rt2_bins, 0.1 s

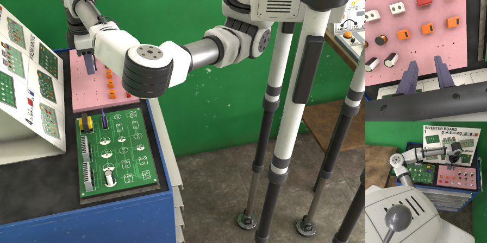R 678 3 1047, 0 1 -100, -32 95 1, 31. Base. Camera 308 914 1732, 8 -71 -70, -100 -10 -2

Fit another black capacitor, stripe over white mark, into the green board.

0 132 117 128 128 128 128 184 128 128 128
